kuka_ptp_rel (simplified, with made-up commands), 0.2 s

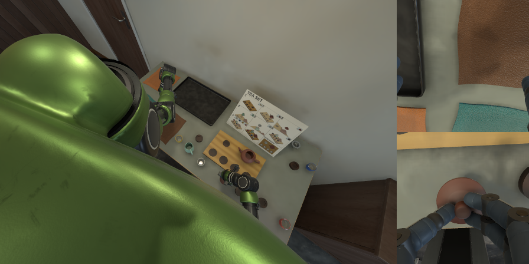R joints -32 -27 112 37 -67 110, 248 -43 82, 0 0 -100, 5 -100 0, 7, tips 0 -15 145, 12 10 147, -12 8 146. L joints 41 32 53 -28 -115 -46, 443 595 141, 0 0 -100, -100 0 0, 126, tips 0 75 145, 12 -74 147, -12 -74 147. Torso joints 764. Base. Head 37 65. Camera 80 38 967, 33 25 -91, 61 -80 0

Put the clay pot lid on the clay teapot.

R: PTP_REL {A1 3.22, A2 1.75, A3 1.70, A4 -0.04, A5 -4.39, A6 -0.09}
R: GRIP(0.0)
